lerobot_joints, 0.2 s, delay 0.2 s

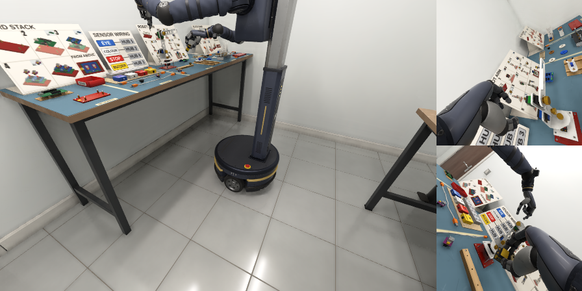R joints 49 32 -76 127 -8 -62 53, 496 28 999, 60 18 -78, 59 56 58, 15, tips 15 32 124, 24 62 125, 6 61 126, -10 41 58, -21 40 52. L joints 74 31 -48 64 89 -68 -33, 703 158 1115, 16 -21 -96, -55 79 -26, 20, tips 15 -23 124, 15 -71 125, 6 -43 74, -10 -40 66, -22 -40 60. Torso joints 728. Base. Camera -370 1203 1127, 39 -73 -55, -88 -48 2
{"right_j1.pos": 48.8, "right_j2.pos": 31.9, "right_j3.pos": -76.0, "right_j4.pos": 126.6, "right_j5.pos": -8.4, "right_j6.pos": -62.3, "right_j7.pos": 52.9, "right_grip.pos": 15, "right_thumb_x.pos": 15.4, "right_thumb_y.pos": 31.6, "right_thumb_z.pos": 124.3, "right_index_x.pos": 23.8, "right_index_y.pos": 61.5, "right_index_z.pos": 125.3, "right_middle_x.pos": 6.3, "right_middle_y.pos": 61.0, "right_middle_z.pos": 125.5, "right_ring_x.pos": -9.5, "right_ring_y.pos": 40.8, "right_ring_z.pos": 57.6, "right_little_x.pos": -21.1, "right_little_y.pos": 39.8, "right_little_z.pos": 52.2, "left_j1.pos": 74.4, "left_j2.pos": 31.2, "left_j3.pos": -47.8, "left_j4.pos": 64.3, "left_j5.pos": 88.8, "left_j6.pos": -68.0, "left_j7.pos": -32.9, "left_grip.pos": 20, "left_thumb_x.pos": 14.8, "left_thumb_y.pos": -22.6, "left_thumb_z.pos": 124.2, "left_index_x.pos": 15.2, "left_index_y.pos": -71.2, "left_index_z.pos": 125.3, "left_middle_x.pos": 6.3, "left_middle_y.pos": -43.3, "left_middle_z.pos": 73.7, "left_ring_x.pos": -9.8, "left_ring_y.pos": -40.4, "left_ring_z.pos": 66.0, "left_little_x.pos": -21.7, "left_little_y.pos": -39.5, "left_little_z.pos": 59.7, "t1.pos": 728.3, "forward.pos": 0.0, "left.pos": 0.0, "turn_left.pos": 0.0}

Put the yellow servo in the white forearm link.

{"right_j1.pos": 38.6, "right_j2.pos": 29.9, "right_j3.pos": -73.9, "right_j4.pos": 121.4, "right_j5.pos": -46.9, "right_j6.pos": -60.1, "right_j7.pos": 68.4, "right_grip.pos": 0, "right_thumb_x.pos": 17.4, "right_thumb_y.pos": 51.4, "right_thumb_z.pos": 117.4, "right_index_x.pos": 22.4, "right_index_y.pos": 52.1, "right_index_z.pos": 122.3, "right_middle_x.pos": 5.6, "right_middle_y.pos": 50.1, "right_middle_z.pos": 120.6, "right_ring_x.pos": -10.5, "right_ring_y.pos": 41.8, "right_ring_z.pos": 56.6, "right_little_x.pos": -21.1, "right_little_y.pos": 40.8, "right_little_z.pos": 51.2, "left_j1.pos": 74.5, "left_j2.pos": 31.2, "left_j3.pos": -47.8, "left_j4.pos": 64.2, "left_j5.pos": 88.8, "left_j6.pos": -68.0, "left_j7.pos": -32.8, "left_grip.pos": 20, "left_thumb_x.pos": 15.1, "left_thumb_y.pos": -23.1, "left_thumb_z.pos": 124.1, "left_index_x.pos": 15.1, "left_index_y.pos": -70.9, "left_index_z.pos": 125.2, "left_middle_x.pos": 6.4, "left_middle_y.pos": -43.5, "left_middle_z.pos": 73.1, "left_ring_x.pos": -9.8, "left_ring_y.pos": -40.5, "left_ring_z.pos": 65.8, "left_little_x.pos": -21.5, "left_little_y.pos": -39.5, "left_little_z.pos": 59.7, "t1.pos": 727.3, "forward.pos": 0.0, "left.pos": 0.0, "turn_left.pos": 0.0}
